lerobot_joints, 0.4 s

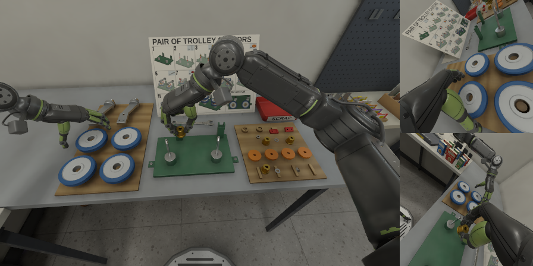R joints 78 19 -63 97 93 -77 -18, 421 57 148, 0 2 -100, -5 100 2, 14, tips 15 30 124, 24 59 126, 7 60 125, -10 42 56, -22 42 51. L joints 53 75 -49 94 103 -66 -39, 469 374 62, 1 1 -100, -63 78 0, 96, tips 15 19 119, 21 -113 120, 4 -113 121, -13 -114 118, -28 -111 98. Torso joints 380. Base. Head 0 48. Camera 102 3 489, 67 0 -75, 0 -100 0
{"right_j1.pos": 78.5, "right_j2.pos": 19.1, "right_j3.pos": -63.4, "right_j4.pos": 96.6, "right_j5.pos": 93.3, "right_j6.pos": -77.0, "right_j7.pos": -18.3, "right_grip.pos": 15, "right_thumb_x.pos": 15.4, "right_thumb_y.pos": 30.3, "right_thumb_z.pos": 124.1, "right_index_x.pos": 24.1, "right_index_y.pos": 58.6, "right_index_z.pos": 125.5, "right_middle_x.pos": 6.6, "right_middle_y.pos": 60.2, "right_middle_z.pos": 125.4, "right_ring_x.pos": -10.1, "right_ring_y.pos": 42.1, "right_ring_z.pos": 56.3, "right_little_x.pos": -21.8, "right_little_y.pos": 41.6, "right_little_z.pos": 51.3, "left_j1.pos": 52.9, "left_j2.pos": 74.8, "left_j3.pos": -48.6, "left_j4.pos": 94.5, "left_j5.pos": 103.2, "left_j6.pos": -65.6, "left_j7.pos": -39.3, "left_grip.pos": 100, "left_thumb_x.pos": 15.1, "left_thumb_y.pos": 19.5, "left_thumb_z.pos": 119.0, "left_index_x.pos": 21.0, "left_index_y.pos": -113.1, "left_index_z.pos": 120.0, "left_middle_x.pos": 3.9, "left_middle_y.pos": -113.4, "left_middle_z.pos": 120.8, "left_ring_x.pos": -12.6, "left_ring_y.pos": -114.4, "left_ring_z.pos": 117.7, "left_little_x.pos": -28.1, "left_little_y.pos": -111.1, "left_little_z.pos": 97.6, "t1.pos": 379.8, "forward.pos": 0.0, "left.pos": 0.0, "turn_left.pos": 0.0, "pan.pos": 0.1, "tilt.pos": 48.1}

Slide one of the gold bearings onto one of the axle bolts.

{"right_j1.pos": 79.8, "right_j2.pos": 12.9, "right_j3.pos": -64.6, "right_j4.pos": 94.6, "right_j5.pos": 91.4, "right_j6.pos": -76.3, "right_j7.pos": -15.7, "right_grip.pos": 0, "right_thumb_x.pos": 16.3, "right_thumb_y.pos": 42.1, "right_thumb_z.pos": 121.1, "right_index_x.pos": 22.6, "right_index_y.pos": 52.2, "right_index_z.pos": 123.5, "right_middle_x.pos": 6.3, "right_middle_y.pos": 54.6, "right_middle_z.pos": 123.2, "right_ring_x.pos": -10.6, "right_ring_y.pos": 41.6, "right_ring_z.pos": 56.8, "right_little_x.pos": -21.1, "right_little_y.pos": 40.8, "right_little_z.pos": 51.9, "left_j1.pos": 53.0, "left_j2.pos": 74.8, "left_j3.pos": -48.6, "left_j4.pos": 94.6, "left_j5.pos": 103.1, "left_j6.pos": -65.6, "left_j7.pos": -39.1, "left_grip.pos": 100, "left_thumb_x.pos": 15.2, "left_thumb_y.pos": 19.5, "left_thumb_z.pos": 118.6, "left_index_x.pos": 20.9, "left_index_y.pos": -113.0, "left_index_z.pos": 119.6, "left_middle_x.pos": 4.0, "left_middle_y.pos": -113.5, "left_middle_z.pos": 120.8, "left_ring_x.pos": -12.7, "left_ring_y.pos": -115.2, "left_ring_z.pos": 116.9, "left_little_x.pos": -28.1, "left_little_y.pos": -111.2, "left_little_z.pos": 97.7, "t1.pos": 379.8, "forward.pos": 0.0, "left.pos": -0.1, "turn_left.pos": 0.0, "pan.pos": 0.2, "tilt.pos": 48.0}
